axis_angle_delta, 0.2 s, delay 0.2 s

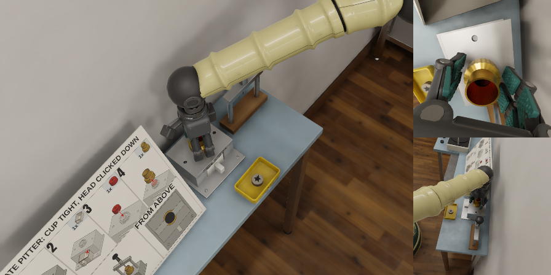R 714 258 96, 0 0 -100, 98 -20 0, 62. Camera 160 470 1118, 47 -20 -86, -52 -85 -9

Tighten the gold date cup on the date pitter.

position: 0.0 0.1 0.0; rotation: 0.00 0.00 1.00 36.0
